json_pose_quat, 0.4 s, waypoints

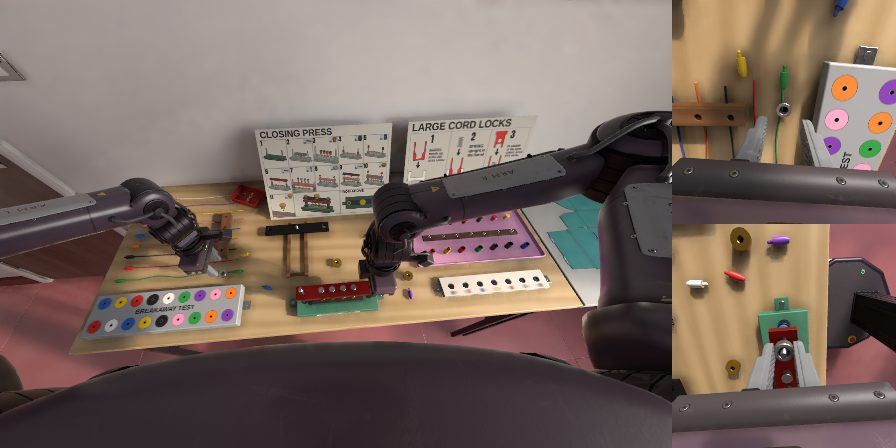R 325 -101 119, 0 0 -100, -100 -5 0, 21. L 406 339 70, 0 0 -100, -100 -6 0, 37. Base. Head -2 56. Camera 126 0 691, 55 -2 -83, -3 -100 0
{"right": {"position": [0.325, -0.101, 0.119], "rotation": [0.000, -0.726, 0.688, 0.000], "gripper": 0.021}, "left": {"position": [0.406, 0.339, 0.070], "rotation": [0.000, 0.726, -0.687, -0.001], "gripper": 0.037}, "base": [0.000, 0.000, 0.000], "head": [-0.028, 0.981]}

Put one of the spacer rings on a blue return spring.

{"right": {"position": [0.325, -0.102, 0.109], "rotation": [0.000, -0.725, 0.688, 0.000], "gripper": 0.000}, "left": {"rotation": [0.000, 0.727, -0.687, -0.001]}, "head": [-0.030, 0.981]}
